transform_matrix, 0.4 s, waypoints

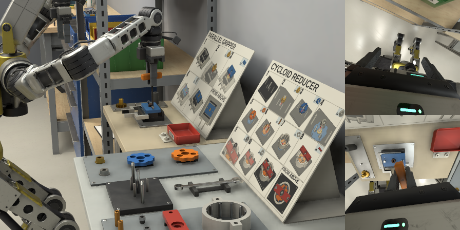R 433 -375 141, 0 0 -100, 4 -100 0, 17. L 255 114 224, 0 0 -100, 0 -100 0, 110. Base. Camera -194 -2085 584, 36 89 -29, 92 -38 -1
right matrix: 0.999 0.035 0.001 0.433 0.035 -0.999 0.003 -0.375 0.001 -0.002 -1.000 0.141; gripper: 0.017
left matrix: 1.000 0.000 0.000 0.255 0.000 -1.000 0.000 0.114 0.000 0.000 -1.000 0.224; gripper: 0.110
base: 0.000 0.000 0.000

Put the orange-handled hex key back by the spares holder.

right matrix: 1.000 0.030 0.002 0.432 0.030 -1.000 0.002 -0.374 0.003 -0.002 -1.000 0.150; gripper: 0.000
